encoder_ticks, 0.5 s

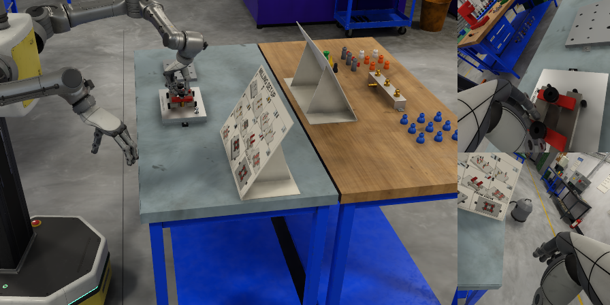R joints 20 106 -11 116 -101 67 -126, 502 -449 212, 0 1 -100, 94 -34 0, 104, tips 9 -10 133, 25 112 135, 6 113 135, -11 113 131. L joints 88 46 -83 92 111 -102 -144, 625 182 92, 17 -9 -98, 87 -45 19, 27, tips 15 -27 133, 24 -75 136, 5 -67 134, -11 -45 62. Torso joints 695. Base. Camera 842 -1718 1035, -1 84 -54, 100 2 0
2281,3251,1924,3370,902,2812,614,104,9,-10,133,25,112,135,6,113,135,-11,113,131,3049,2572,1104,3098,3314,892,405,27,15,-27,133,24,-75,136,5,-67,134,-11,-45,62,695,0,0,2048

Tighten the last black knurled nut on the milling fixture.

2278,3253,1924,3370,903,2809,614,104,9,-10,133,25,112,135,7,113,135,-11,113,131,3051,2574,1104,3101,3315,891,408,37,14,-23,134,25,-77,136,7,-77,136,-11,-44,70,695,0,0,2048
